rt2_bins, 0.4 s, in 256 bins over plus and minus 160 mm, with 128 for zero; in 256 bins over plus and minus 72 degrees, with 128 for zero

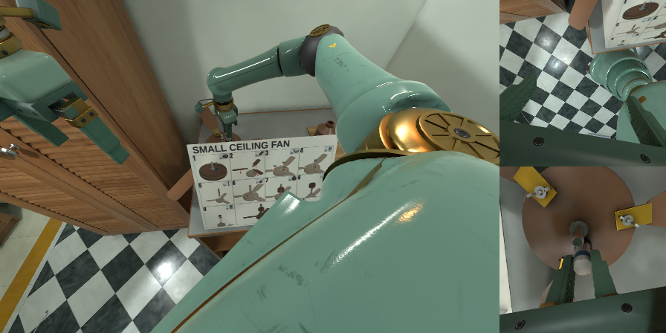R 526 -356 917, 0 0 -100, 95 -31 0, 21. L 404 -4 1208, 0 0 -100, -89 -46 0, 110. Base. Head -46 54. Camera 107 -52 1393, 40 -42 -81, -72 -70 0

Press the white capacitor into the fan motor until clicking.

0 128 127 122 128 128 128 255 128 128 128 128 128 128 0 128 128 128 128 128
